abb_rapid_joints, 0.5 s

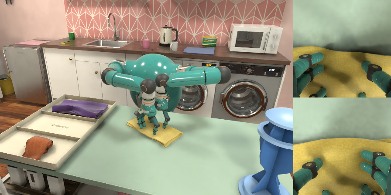R joints 133 19 -76 57 -80 96 6, 543 114 821, -6 0 -100, -47 -88 3, 64, tips 0 -42 145, 12 40 146, -12 40 146. L joints 133 74 -86 118 -76 81 134, 471 148 821, 3 -5 -100, 48 88 -3, 64, tips 0 42 145, 12 -40 146, -12 -39 147. Torso joints 278. Base. Camera 1433 366 1408, -88 -26 -41, -29 96 1
T_ROB_R: MoveAbsJ [133.0,18.9,-76.0,57.2,-80.3,95.6,5.9], vmax, fine, tool0;
T_ROB_R: g_MoveTo 64.1;
T_ROB_R: Set_thumb [0.0,-41.5,145.4];
T_ROB_R: Set_index [11.5,39.5,146.2];
T_ROB_R: Set_middle [-11.5,39.9,146.4];
T_ROB_L: MoveAbsJ [133.2,73.7,-86.4,117.8,-75.6,81.3,133.7], vmax, fine, tool0;
T_ROB_L: g_MoveTo 64.0;
T_ROB_L: Set_thumb [0.0,41.5,145.5];
T_ROB_L: Set_index [11.5,-39.7,146.4];
T_ROB_L: Set_middle [-11.5,-39.5,146.7];
Set_torso [278.2];
Set_base [0.0,0.0,0.0];

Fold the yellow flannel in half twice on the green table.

T_ROB_R: MoveAbsJ [133.1,16.9,-76.3,53.5,-80.3,95.9,4.2], vmax, fine, tool0;
T_ROB_R: g_MoveTo 5.1;
T_ROB_R: Set_thumb [0.0,-9.4,138.3];
T_ROB_R: Set_index [11.5,13.5,141.1];
T_ROB_R: Set_middle [-11.5,13.4,141.3];
T_ROB_L: MoveAbsJ [132.4,74.7,-86.4,117.3,-75.5,80.8,131.9], vmax, fine, tool0;
T_ROB_L: g_MoveTo 4.6;
T_ROB_L: Set_thumb [0.0,8.6,137.7];
T_ROB_L: Set_index [11.5,-13.3,141.5];
T_ROB_L: Set_middle [-11.5,-13.0,141.7];
Set_base [-0.1,-0.1,0.0];
